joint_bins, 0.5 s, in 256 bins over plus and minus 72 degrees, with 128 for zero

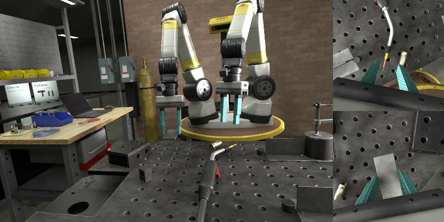R joints 45 4 36 137 161 -29 4, 440 -237 74, 19 0 -98, 2 -100 0, 50. L joints -73 14 -52 127 7 40 159, 438 -10 115, 11 -8 -99, -62 -79 0, 44. Camera 1253 -50 321, -95 -23 -19, -22 97 -8

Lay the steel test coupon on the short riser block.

129 127 127 125 131 125 125 92 128 128 128 128 128 128 128 103
